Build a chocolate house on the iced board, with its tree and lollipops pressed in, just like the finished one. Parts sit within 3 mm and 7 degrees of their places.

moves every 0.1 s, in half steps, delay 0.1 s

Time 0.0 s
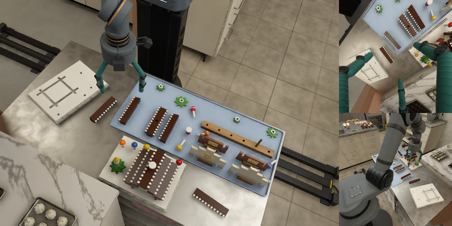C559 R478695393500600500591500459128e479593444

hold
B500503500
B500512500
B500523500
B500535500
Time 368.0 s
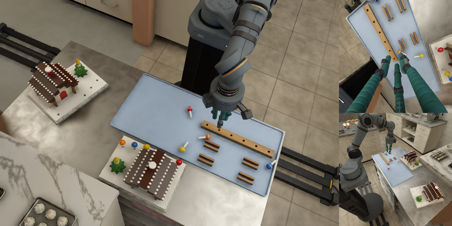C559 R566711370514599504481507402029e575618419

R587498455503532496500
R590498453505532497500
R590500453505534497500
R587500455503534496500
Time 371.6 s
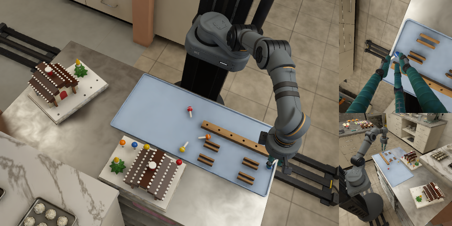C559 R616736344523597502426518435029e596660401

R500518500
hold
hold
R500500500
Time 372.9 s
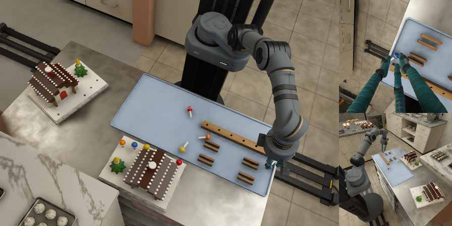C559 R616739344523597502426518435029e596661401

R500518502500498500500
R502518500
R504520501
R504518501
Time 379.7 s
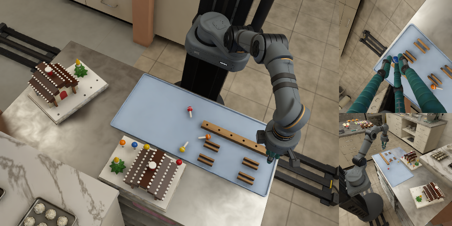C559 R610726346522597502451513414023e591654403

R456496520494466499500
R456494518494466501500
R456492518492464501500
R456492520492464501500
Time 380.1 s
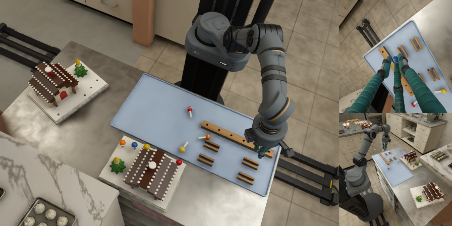C559 R600725351522597502479507402023e585647408

R456494520494464499500
R456494520494464499500
R456496520494466499500
R458494521492466501500
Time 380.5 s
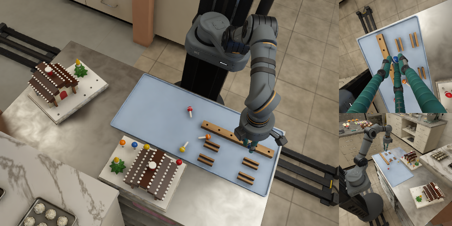C559 R590723355523597502506501400022e579644412

R458494521492464501500
R458496521494464501500
R457496523496464501500e486494508
R458496521497464504500
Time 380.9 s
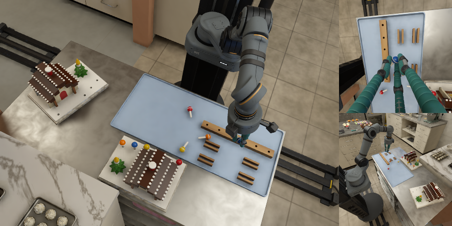C559 R581722359522598502532495406022e575641415

R460496521499464508500
R456498520499464508500
R456498520497464506500
R456496518497464506500
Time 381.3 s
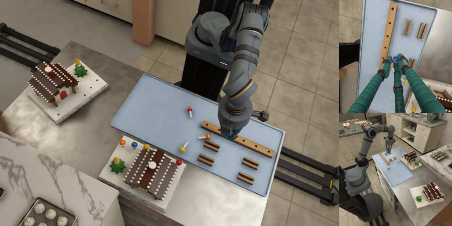C559 R573722363517598505554495416022e573640416

R456494518499466508500
R458496519503466509500
R458498521504464509500
R458498521504466509500
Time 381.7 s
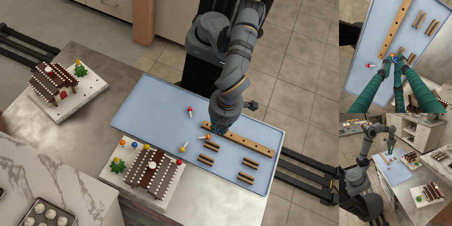C559 R563721367511599508575497433022e571638418

R458496521504466509500
R458496519506466511500
R458498517506466511500
R460498519506466511500
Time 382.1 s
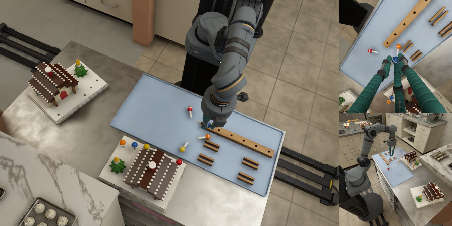C559 R554720372501599512589505455022e569637419

R460498521506466509500
R460498519508466510500
R458498519511466508500
R456498518513466508500
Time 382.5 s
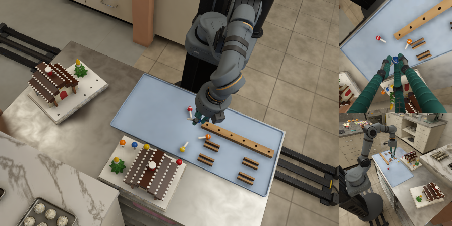C559 R544720376489598517598514483022e567636420

R456498518513466508500
R458500519511468508500
R460500519511468508500
R460498521513466508500
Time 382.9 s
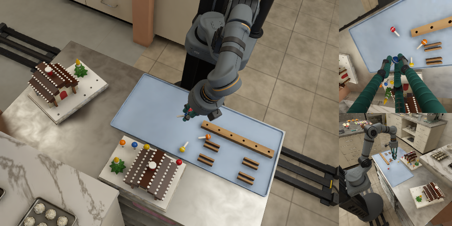C559 R535719380478595521598520510022e566636421

R460498521515466507500
R460500521515468507500
R460500519517470507500
R462498518519470506500
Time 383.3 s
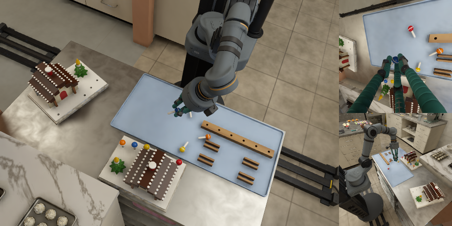C559 R526719385468592524591523536022e565635422

R465498516517472505500
R476500510509482504500
hold
hold
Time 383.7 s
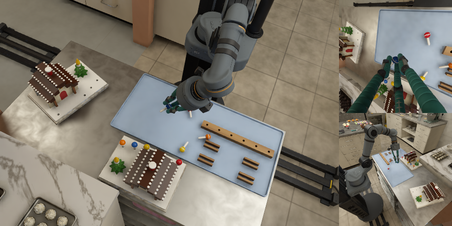C559 R520719388461588527583521552022e564635422

hold
R482500507508486501500
R465500514515474505500
R458500519519470506500
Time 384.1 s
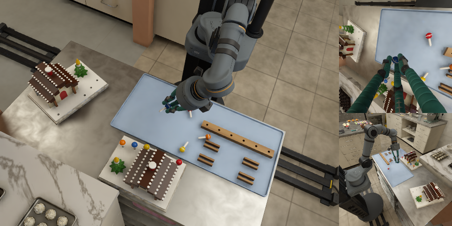C559 R517719389458587527578519559022e563635422

R460500519521470506500
R460500519522472504500
R460500519524472504500
R458500519524472504500
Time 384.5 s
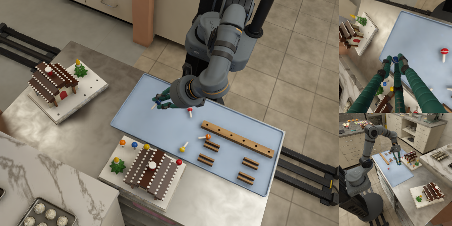C559 R508719393449580530563511577022e561635422

R456502516524474504500
R456502518524474502500
R458502519524472502500
R460500519526474505500
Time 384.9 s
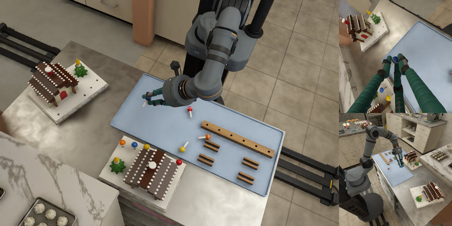C559 R499720397441574533546497589022e558636421

R460500519526476505500
R458502519528476503500
R458502519528478503500
R460502521528478503500
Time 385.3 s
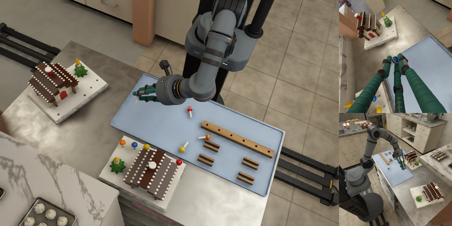C559 R490720401433565535529479594022e555637419

R460502519528478503500
R460502519530478501500
R460502519530478501500e487510492
R460502519530480501500
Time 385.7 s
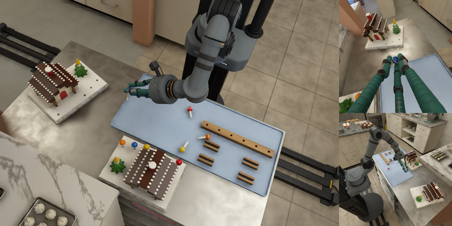C559 R482720405427557537516462591022e552638418

R460500517530482503500
R458502517530482501500
R460502517532484502500
R462502518532484502500
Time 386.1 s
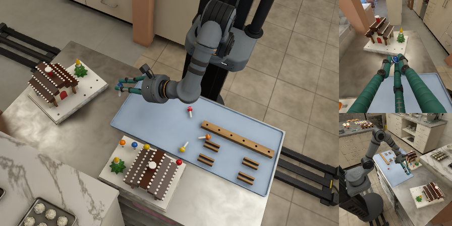C559 R473721409421548538503442581022e548641416

R462502518532484502500
R460502517532484502500
R458502517532484502500
R460502519534486502500
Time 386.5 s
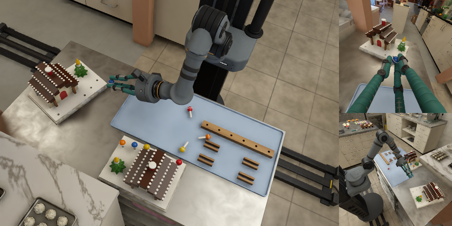C559 R465721413416538539495424565022e542644413

R462504521534488502500
R460504519534490502500
R460504519535490500500
R460504519536492501500
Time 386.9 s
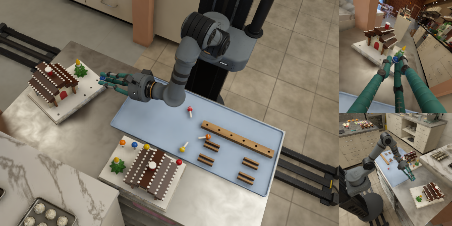C559 R456722417412527539491410542022e534649410

R462504520536492502500
R462506518534490502500
R463514516530490501500
R469532515520494502500
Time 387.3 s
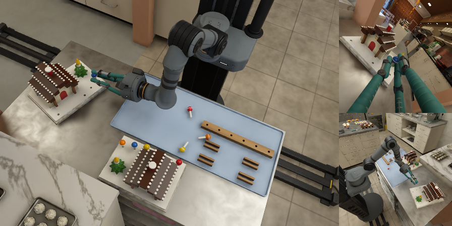C559 R446723421409515538489401513022e523657407

R476548510512498500500
R485546505
R493532503
R498516502
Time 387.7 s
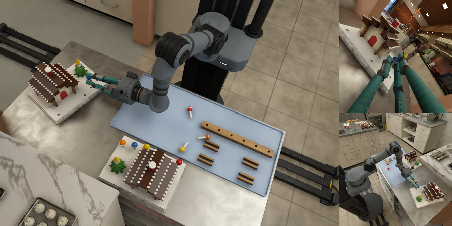C559 R442731423408511538490401505022e517666404

hold
hold
hold
hold
hold
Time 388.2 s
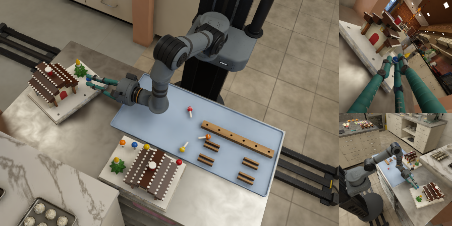C559 R442733424408512538489401505022e516667404

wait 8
R500502498495500503500
R500502498491500506500
R500504498487498506500
R500504498487500506500
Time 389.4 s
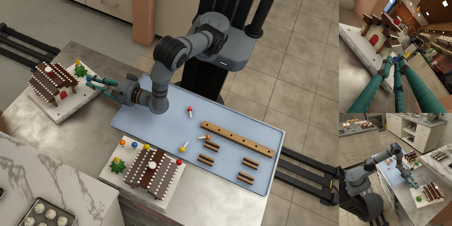C559 R442734423408511537492401510022e516668404

R500504498487500506500
R501504496484500507500
R501504496487500506500
R500504498489500506500
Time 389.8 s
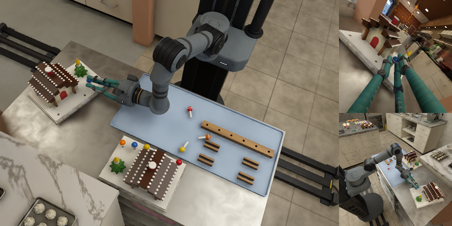C559 R442735423407511536497402522022e516669403

hold
hold
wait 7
R500502502
R500504502
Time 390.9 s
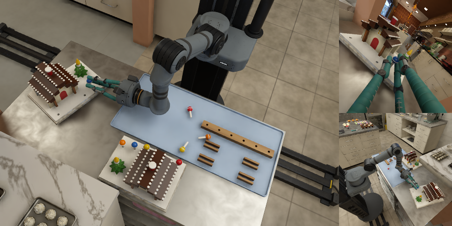C559 R442735422407510535499403524022e516670403

R500506502
hold
hold
hold
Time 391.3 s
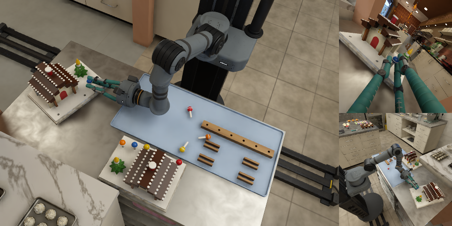C559 R442736423407510535499403524022e515671403

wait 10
R498504498
R498508498
R500508500
R500508500
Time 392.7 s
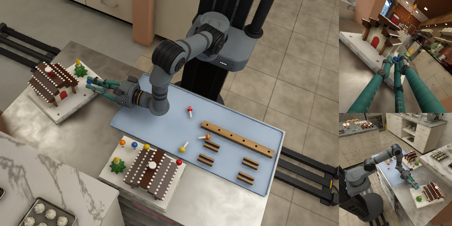C559 R441737422407510535499403524022e515671402

R500508500
R500506500
R500504500498500500500
hold
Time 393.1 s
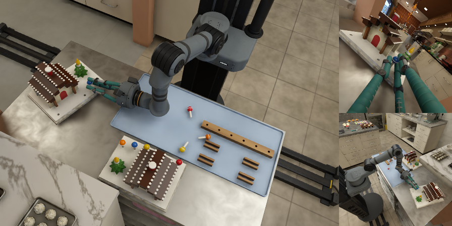C559 R442738423407510535499403524022e515673402

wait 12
R498502498
R498504498
hold
R498506500
hold
hold
hold
hold
hold
hold
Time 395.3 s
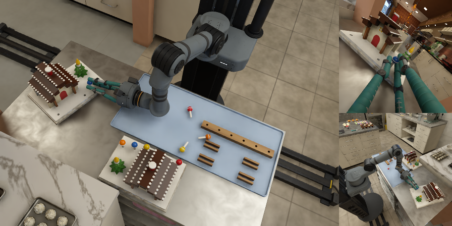C559 R442738423407509535500403525022e515673402

hold
hold
hold
hold
hold
hold
hold
hold
R498508500
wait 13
R498504500
R498502500
R498500500
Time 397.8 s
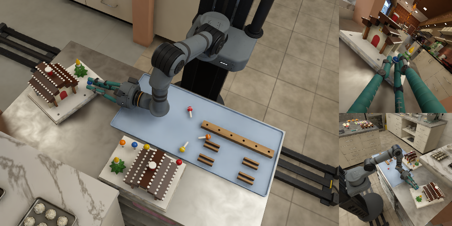C559 R442738423407510536500403525022e515673402

hold
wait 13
R498498500
hold
hold
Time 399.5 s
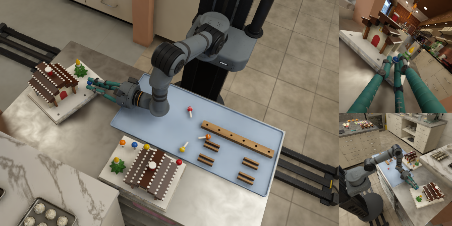C559 R442738423407510536499403525022e515673402

hold
hold
hold
hold
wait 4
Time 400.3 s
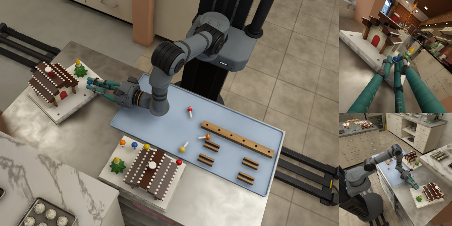C559 R441738423407510535499403525022e515672402

hold
hold
R500498500
hold
R500498500
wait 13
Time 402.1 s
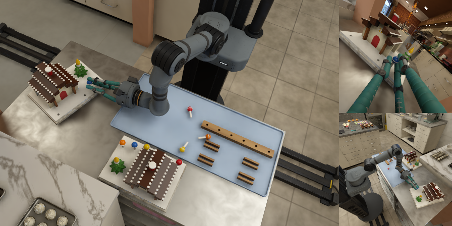C559 R442738423407510535499403525022e515672402

R500496500
R500494500
R502492500
R502492500
R500494500
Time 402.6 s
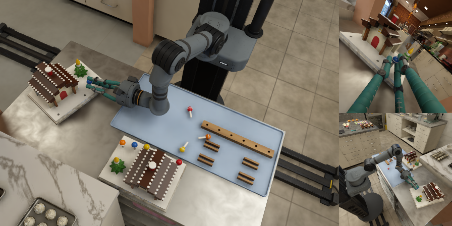C559 R442736423407510535499403525022e515670403

R500498500
R500504500
R500508500
R500508500
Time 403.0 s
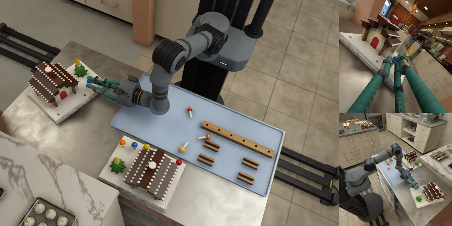C559 R442737423407510535499403525022e515671403

R500508500
R500508500
R500506500
R500506500
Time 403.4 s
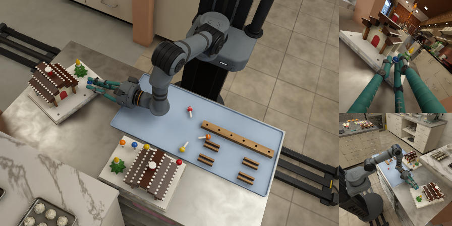C559 R442738423407510535499403525022e515672402

R500506500
hold
hold
hold
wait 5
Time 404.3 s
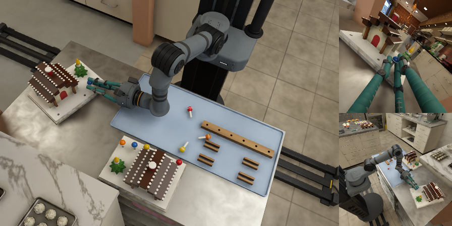C559 R442738423407510535500403525022e515673402

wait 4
R500504500500500498515
R500504500500500498510
hold
hold
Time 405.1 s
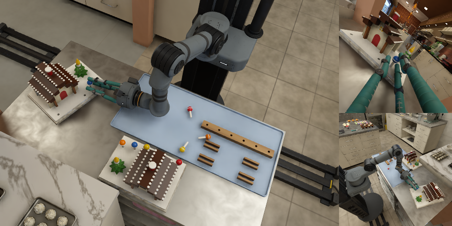C559 R442739423407510535499403525032e515673402

hold
R500498500
R502496500
R502498500
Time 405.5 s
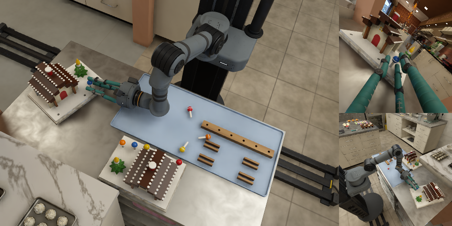C559 R442739423407510535499403525032e515672402

hold
hold
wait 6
R504500499
R509498496
